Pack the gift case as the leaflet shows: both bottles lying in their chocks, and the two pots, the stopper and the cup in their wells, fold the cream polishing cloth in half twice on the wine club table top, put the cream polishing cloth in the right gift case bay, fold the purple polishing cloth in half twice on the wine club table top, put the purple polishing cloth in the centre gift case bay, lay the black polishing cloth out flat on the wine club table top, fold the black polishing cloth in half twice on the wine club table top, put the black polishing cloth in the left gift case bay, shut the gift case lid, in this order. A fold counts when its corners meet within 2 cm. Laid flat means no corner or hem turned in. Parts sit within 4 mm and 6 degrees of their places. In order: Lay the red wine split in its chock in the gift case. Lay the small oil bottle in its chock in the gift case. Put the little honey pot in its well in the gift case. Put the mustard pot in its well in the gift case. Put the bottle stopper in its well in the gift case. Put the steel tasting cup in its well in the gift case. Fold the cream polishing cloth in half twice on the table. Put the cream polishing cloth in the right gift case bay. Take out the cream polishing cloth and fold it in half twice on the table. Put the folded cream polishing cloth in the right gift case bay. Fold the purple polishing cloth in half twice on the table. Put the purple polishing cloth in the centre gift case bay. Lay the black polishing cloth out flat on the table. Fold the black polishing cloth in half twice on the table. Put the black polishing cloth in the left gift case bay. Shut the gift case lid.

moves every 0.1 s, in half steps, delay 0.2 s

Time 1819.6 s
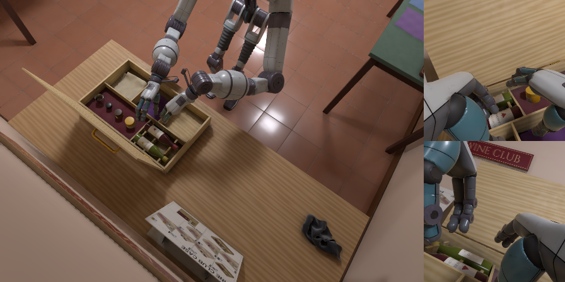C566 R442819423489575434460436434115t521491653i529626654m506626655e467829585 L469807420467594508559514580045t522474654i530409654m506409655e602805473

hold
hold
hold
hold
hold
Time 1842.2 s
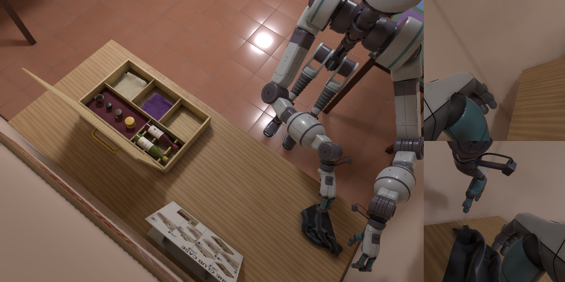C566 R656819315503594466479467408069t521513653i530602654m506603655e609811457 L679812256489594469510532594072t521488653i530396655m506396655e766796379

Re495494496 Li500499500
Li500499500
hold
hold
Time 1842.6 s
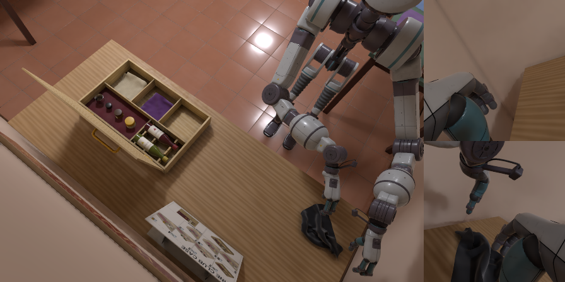C566 R660819313503594465477466409069t521513653i530602654m506603655e609808454 L680813253490595470508531595070t521487653i530397655m506397655e764795377

R502504499e495494496 L500504500502504499500t500499500i500501500m500501500
R502504496e487486492 L499508498505508497500t500494500i500504500m500502500
R504506495503500500500e485480489 L499512498507510493500t500499500i500501500
R503506493t500501500m500499500e486478488 L497516500509512491500t500496500i500504500m500504500
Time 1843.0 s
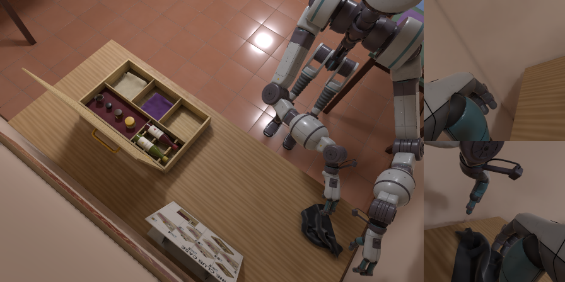C566 R660819313503594465477466409069t521513653i530602654m506603655e608808454 L680813253490595470509531595070t521487653i530396655m506397655e764795377

R504506495504498499500e486478488 L496518501509512491500i500502500m500501500
R504508495m499500500e486480488 L496516501510512493500t501488499i500508499m500504499
R504506495i500499500m500499500e486480488 L496518501510514493500t500499500i500502500m500503500
R504506495503500498500e489480488 L496516501509514491500t500497500i500504500m500505500
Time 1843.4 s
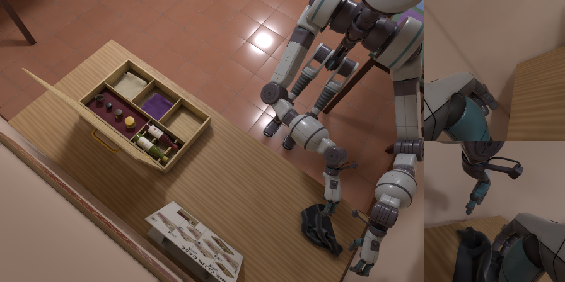C566 R660821312503594467477468408068t521514653i530602654m506602655e605803451 L680816253493597476518525595063t522483653i530400655m506400655e764792375

R505506494e491478487 L496518501509514491500t499499500i500503500m500505500
R505510494504500499500t500501500m500499500e491478487 L496518501509512491500i500505500m500505500
R504510495e491478487 L496518501509512491500t500496500i500505500m500505500
R504504495503498500500e489478488 L494518502509512491500t500496500i500504500m500505500
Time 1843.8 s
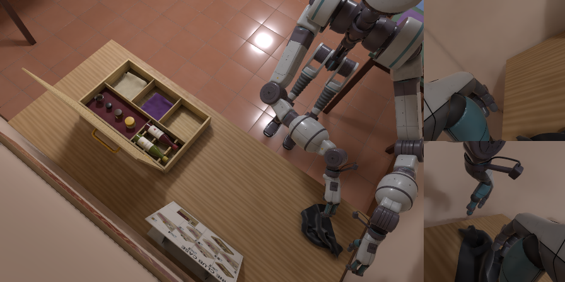C566 R661822311504595468477470407067t521514653i530602654m506602655e603799449 L679820253497598483529517594054t522479653i530405655m506405655e762790373

R503506498e490478490 L496520501507512493500i500503500
R502504496502500499500e490480490 L497522500508510494500t500496500i500503500
R500502497502500499500 L498522497507506495500t501485497i500510498m500505498
L496528498504504495500t500499500i500502500m500502500
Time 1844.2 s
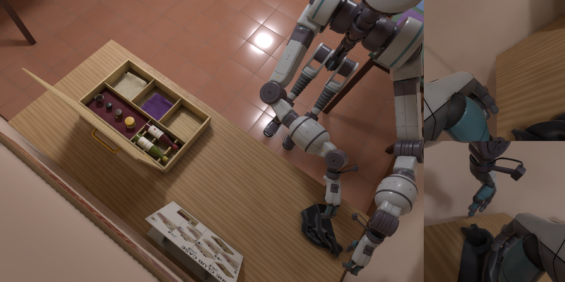C566 R662824310504595470478472407066t522515653i530602654m506601655e601795446 L678824254502599488538510592044t522474653i530410654m506411654e760788372

L495526496504504495500t500501500
L495524493504504495500t500499500i500501500m500501500
R500500500 L495524493505504497500t500503500i500499500m500499500
L495524496504504495500t500496500i500503500m500501500
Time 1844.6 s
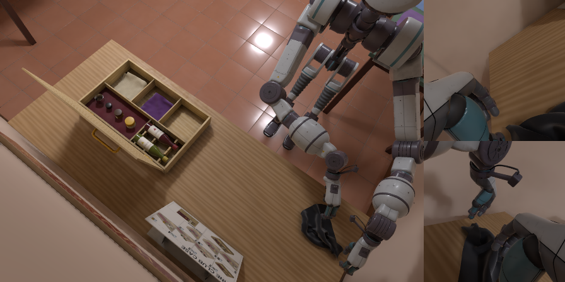C566 R662824309504596471478473406066t522515653i530602654m506601655e600793445 L677829253506600492542505591035t522469653i530415654m506413654e756788371

L498518497502504496500t499502501i500499501
L500512497502502496500t500497500i500501500
L500506497t500490498i500506499m500504499
L499502498500500500500t500501500i500499500m500501500
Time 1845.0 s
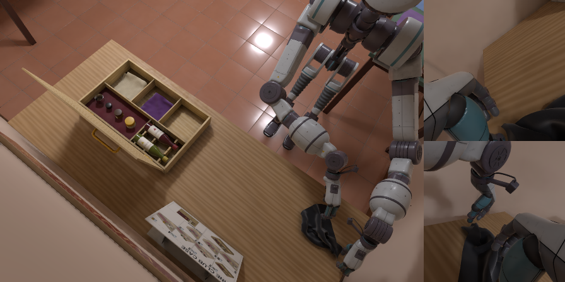C566 R662824309504596471478472406066t522515653i530602654m506601655e600793445 L677834252509599495545501590033t522468653i530416654m506414654e752788370

L500500500
Li500496501
hold
hold
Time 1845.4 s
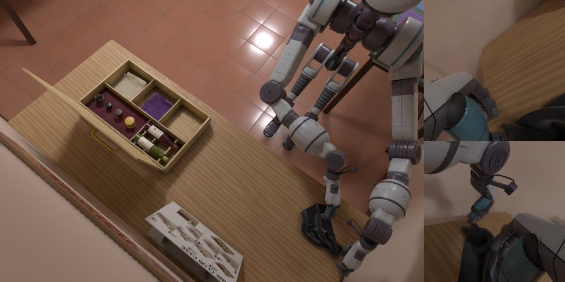C566 R662824309504596471478472406066t522515653i530602654m506601655e600793445 L677835252509599495545500589030t522466652i530416654m506416654e752787369

L496504501
L492510503
L490518503
L491520501
L494520502
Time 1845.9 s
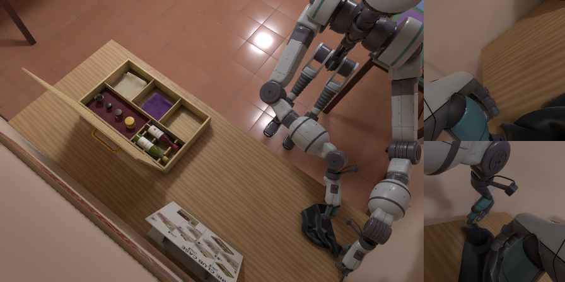C566 R662824309504596471478472406066t522515653i530602654m506601655e600793445 L676835252509599495545500589034t521469653i530415655m506415654e751788370

L497516502
L500514500
L500508500
hold
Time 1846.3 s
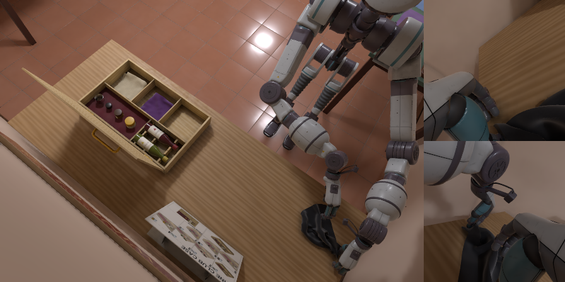C566 R662824309504596471478472406066t522515653i530602654m506601655e600793445 L675839253509599495545500589034t521469653i530415655m506415654e750789370

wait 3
Lt500500501
Li500499500
hold
hold
Lt500498500
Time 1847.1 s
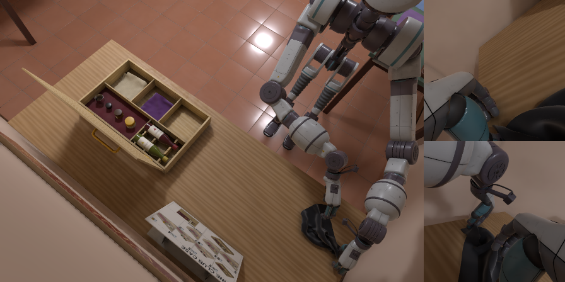C566 R662824310504596471478472406066t522515653i530602654m506601655e600793446 L675840253509599495545501589034t521469654i530415655m506415654e750789370

L500504500t500497499i500501500
Lt501492498i500504499m500501500
Lt501488497i500507498m500503499
Lt501489498
Lt500494499
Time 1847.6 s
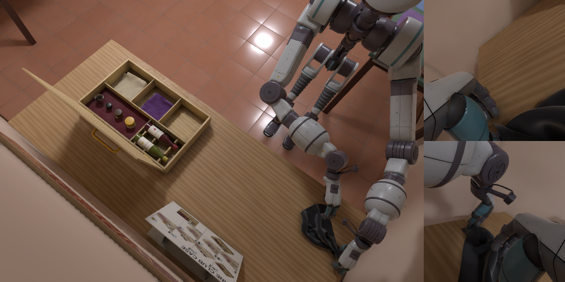C566 R662824310504596471478472406066t522515653i530602654m506601655e600793445 L674840253509599495545501589028t522464653i530417654m506416654e750789370

Lt500496499i500503500m500502500
Lt500497499m500502500
Li500503500m500502500
Lt500498500m500502500
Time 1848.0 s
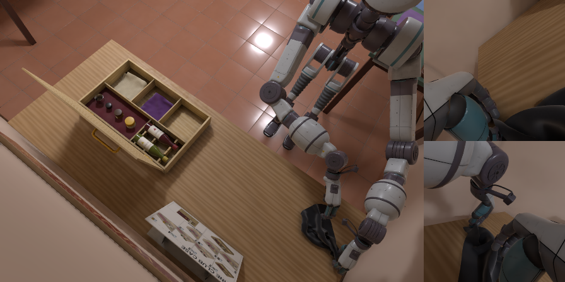C566 R662824310504596471478472406066t522515653i530602654m506601655e600793445 L675840253509599495545500589015t522456651i530422653m506419653e750789370

Lt500498500i500502500
Li500502500m500502500
Lt500498500i500502500m500502500
Lt500498500i500502500
Lt500498500i500502500m500502500
Lt500498500i500502500m500502500
Lt500498500i500503500m500502500
Lt500498500m500502500
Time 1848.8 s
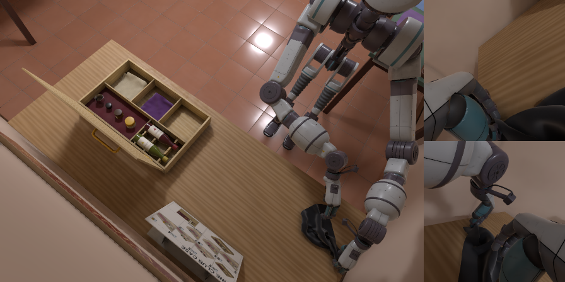C566 R662824310504596471478472406066t522515653i530602654m506601655e600793445 L675840253509599495545500589006t523451650i529427653m506423653e750789370

Lt500498500i500502500m500502500
Lt500498500i500502500m500502500
Lt499498500m500502500
Lt499497499i500503499m500502500
Lm500502500
Lt500497499i500504499m500502500
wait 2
Lt500496499
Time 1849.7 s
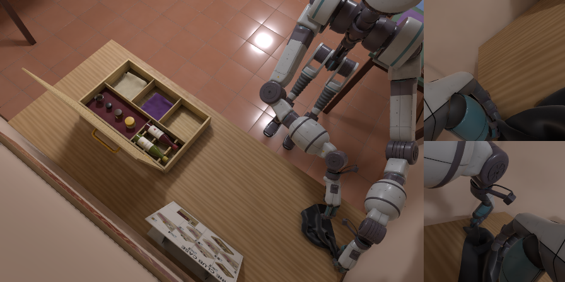C566 R662824310504596471478472406066t522515653i530602654m506601655e600793445 L675840253509599495545500589000t522448650i529430653m506428653e750789370

Lm500501500
R502504499500502500500e500496497 L501498502
R504508495499504498500e500490493 L502496503i500504499
R505512489500506497500e502486489 L502490503
R505516487500506497500e508488487 L502486503m500501500
R508520487500508497500e511488487 L502484503t501496499
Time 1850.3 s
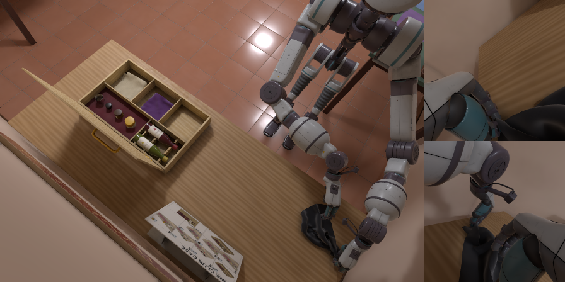C566 R663825309504595470476472407066t522515653i530602654m506601655e600792445 L675839253509599495545500589000t522448651i530430653m506430653e750789370

R508520487499508498500e511488487 L502486503t500498500i500503499
R505516487499506498500e509488489 L500486503t500501501i500501500m500499500
R505516489499504498500e506488488 L500484503502500499500t500502501
R504514492499504498500e503486490 L501482504t500501500
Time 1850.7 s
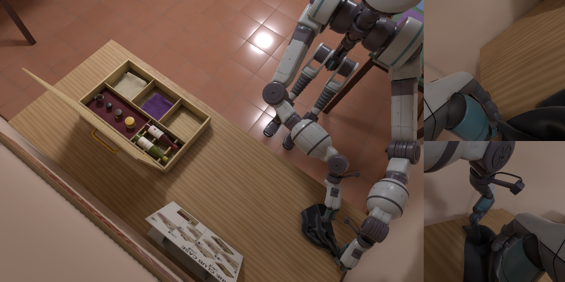C566 R664829306505595470471473408066t522515653i530602654m506601655e602790442 L675836254509599495545500589000t522448651i530430654m506430653e752789370

R502516496e499486491 L501484504
R502514496e497486492 L501484504
R502514496e497486492 L501484504
R502512496e497484492 L501488504
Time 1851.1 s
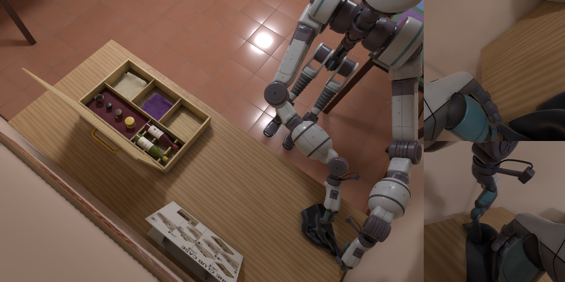C566 R665832304505595470469473409066t522515653i530602654m506601655e603787440 L675833255509599496545500589000t522449652i530431654m506429653e752788370

R502510499e494482492 L502492503
Re494486495 L501496502
hold
hold
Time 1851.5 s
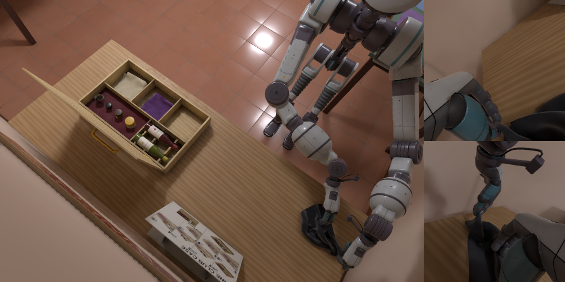C566 R665835304505595470469472409066t522515653i530602654m506601655e602784438 L676831256510599496545500589000t522449651i530431654m506429653e754787370

hold
R500502500
R500504500
R500510500
R500514500
R500516500
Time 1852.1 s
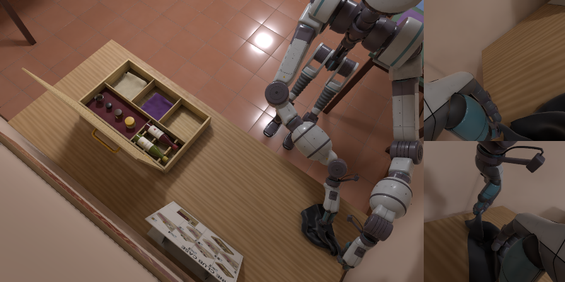C566 R665835304505595470469473409066t522515653i530602654m506601655e602783438 L676831256509599496545500589000t522449651i530431654m506429653e754787370

R500512500
R500510500
R499508498500500500500
R499506498
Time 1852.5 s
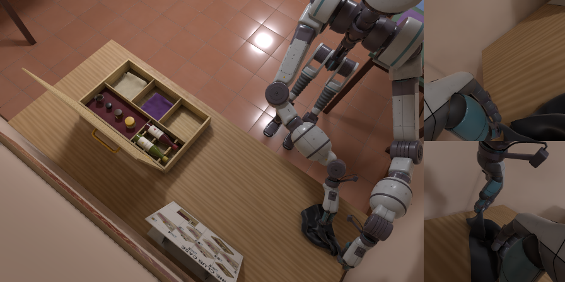C566 R665837304505595470469473409066t521515653i530602654m506601655e603784438 L676830256509599496545500589000t522449651i530431654m506429653e754787370

R496504498
hold
hold
R499504498t500499500
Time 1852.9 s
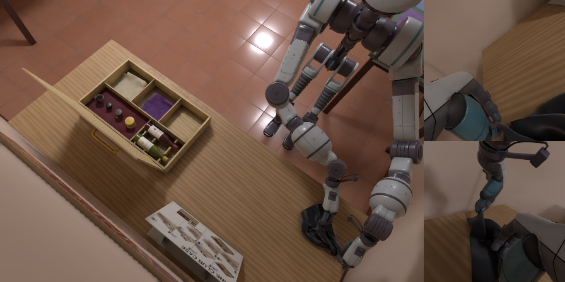C566 R665837304505595470469473409065t521516653i530602654m506601655e603784438 L676831256510599496545500589000t522449651i530431654m506429653e754787370

hold
hold
R493502507e488496504 L495500506498500501500
R484502516500502500500e476490507 L490498514
R475502523500504500500t500498500e469496515 L487496524498500504500
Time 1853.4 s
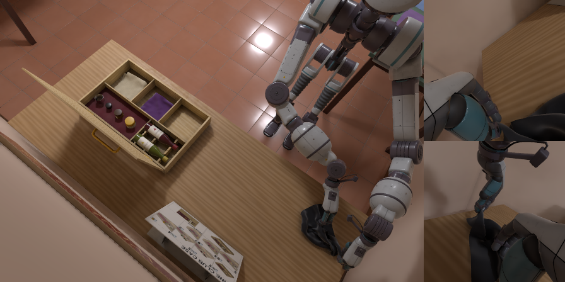C566 R665837304505595470469473409066t521515653i530602654m506601655e603784438 L675830256509599496545500589000t522449651i530431654m506429653e754787370

R472502530500504500500e466504522 L484494529496500505500
R467504533500506500500e464508525 L483496532
R469504532498506501500e466508524 L482498530497502502500
R469504529t499498500 L482496530496502505500
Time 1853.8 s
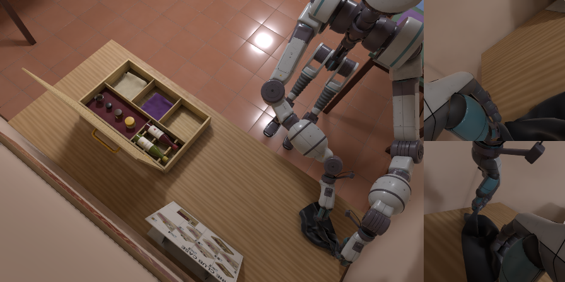C566 R660837309504595470467473410065t522516653i530602654m506601655e597784441 L673830261507600493545503589000t522449651i530431654m506429653e756789372

R469504529500504500500t498498500 L482500530496500505500
R469504529500506500500 L484496529498500504500
R470504531t497497501 L482496530497500502500
R470504531500504500500e470502524 L483496532497500502500
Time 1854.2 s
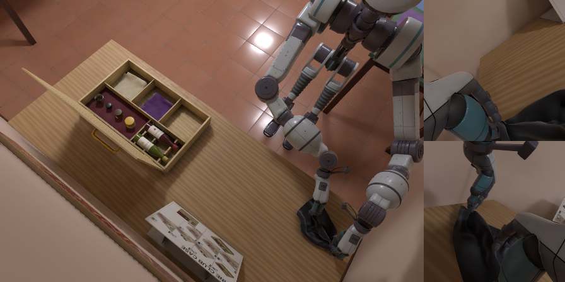C566 R654837315503595469463473411065t523516653i530602654m506601655e590785446 L669829267504599490545507589000t522449651i530431654m506429653e760793374

R468504530500504500500t497496500 L483498532496500505500
R469506532501506502500 L483498532
R469506532501506502500 L484500533498502504500t500499500
R469506532500504500500 L483498534498502504500
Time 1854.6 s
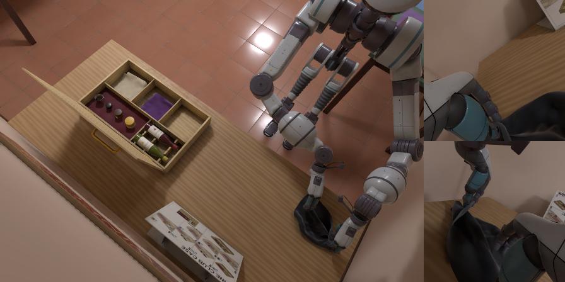C566 R648837322503595469460472412065t522516654i530602654m506601655e584786451 L665828273501599488545510589000t522449651i530431654m506429653e762795377

R463506531500504500500t497496500e469502529 L484500533498502504500
R465506530500504500500e471500525 L483500534498502504500
R466506529500504503500e474500526 L483502534498502504500
R469506529501504502500e477504526 L481504536498502504500
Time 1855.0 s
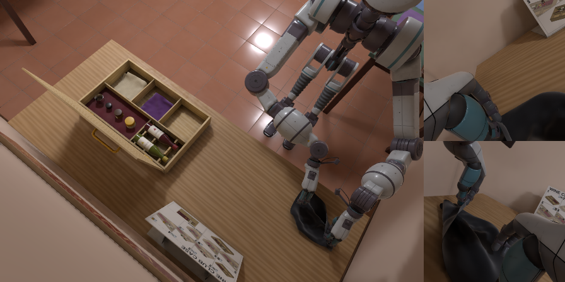C566 R642837328502595469457473414066t522515653i530602654m506601655e579788457 L662827280498599486546513588000t522449652i530431654m506429653e764798379

R468506530501506502500e475504527 L483500534498502504500
R466506532500506500500e475504527 L485502535499500506500
R466506532498504501500 L484500533499500506500
R465506530500504503500 L483500534498502504500
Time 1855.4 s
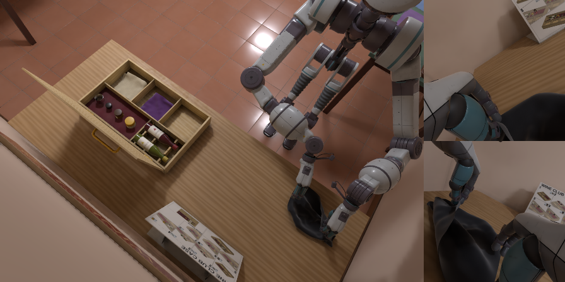C566 R636837334501595469454473415066t521515653i530602654m506601655e574788462 L658828287495599484546516587000t522449652i530431654m506429653e766800382

R465506530501504502500 L483504534498502504500
R465506530500506500500e476500529 L483502534498502504500
R465506530 L483502532498502504500
R473506524500504503500 L484498526
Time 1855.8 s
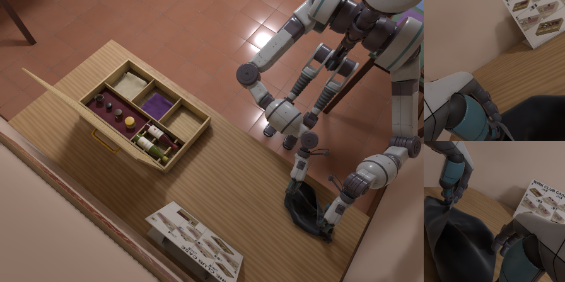C566 R629837340500595469451473417066t521515653i530602654m506601655e569788468 L655828294492598482546519587000t522449652i530431654m506429653e768803385

R482506516 L490500517500500503500
R490506507 L494500509
R494506502500500500500
hold
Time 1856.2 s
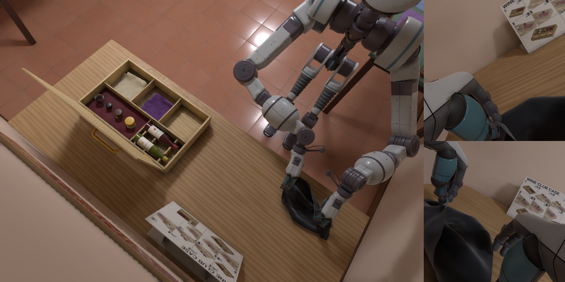C566 R624837345498595469449472418066t521515653i530602654m506601655e565788473 L652828299489598481546521586000t522449652i530431654m506429653e768805387

Rt498497499
hold
hold
R490506507t498498500 L495502506
R482506516500500503500 L490502517498502501500
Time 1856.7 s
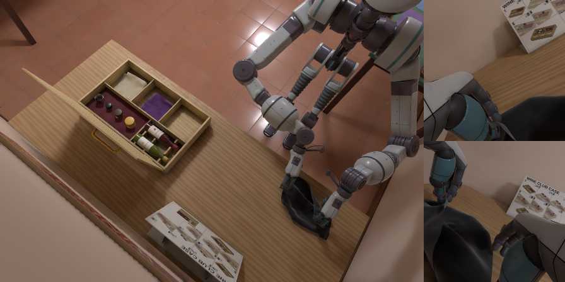C566 R624837345499595469449473418067t521514653i530602654m506601655e565788473 L652828299489598481546521586000t522449652i530431654m506429653e768806387

R471506525500502503500e481496526 L482502527
R465506530500504503500e478494531 L479502532498502504500
R459504532e475494535 L477500533498502504500
R459504532500502503500e474496536 L479502532498502504500
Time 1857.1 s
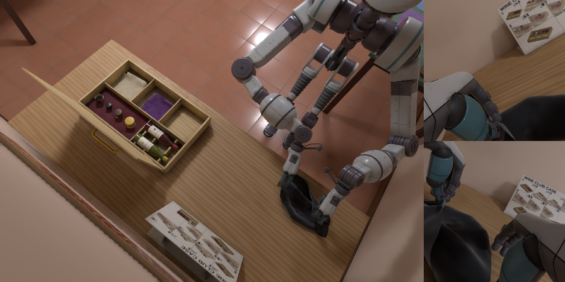C566 R621837348498595469448472419066t521515653i530602654m506601655e563788476 L650828303488597481547522585000t522449652i530431654m506429653e768807388

R459502532500502503500 L479500532498502504500e500510507
R460502531501502504500t498498501 L479502532498502504500
R460504531499502506500 L477500533497502502500
R462504529498502504500 L477502533497502502500
